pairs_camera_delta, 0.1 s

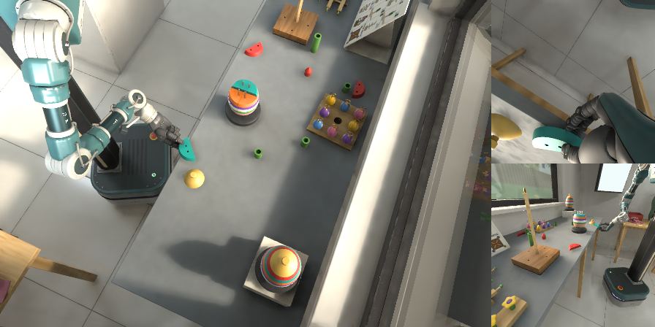R -236 -74 1374, 87 47 -11, -8 36 93, 9, tips 15 34 124, 25 57 126, 6 59 125, -10 41 57, -21 40 53. Base. Camera 2061, 4 -38 -93

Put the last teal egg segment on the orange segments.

position x=+1 y=-1 z=-6 grip=-9 thumb thumb_x=+3 thumb_y=+21 thumb_z=-8 index index_x=-3 index_y=-12 index_z=-5 middle middle_x=+0 middle_y=-8 middle_z=-4 ring ring_x=+0 ring_y=+0 ring_z=-1 little little_x=+0 little_y=+1 little_z=-1 | base forward=+0 left=+0 turn_left=+0.0
